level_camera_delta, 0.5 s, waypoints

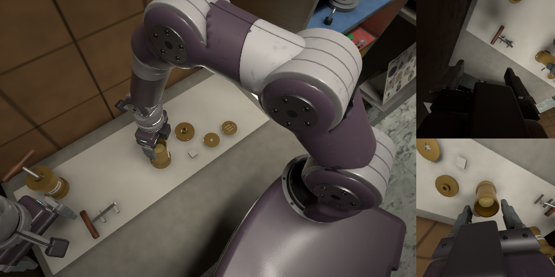R -114 696 337, 0 100 0, -30 0 -95, 68. L -281 560 63, 0 100 0, 50 0 86, 94. Base. Camera 822, 5 89 46, 100 -5 0

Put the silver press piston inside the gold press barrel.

R459463545500426500468 L500500500500500500500 B500500500
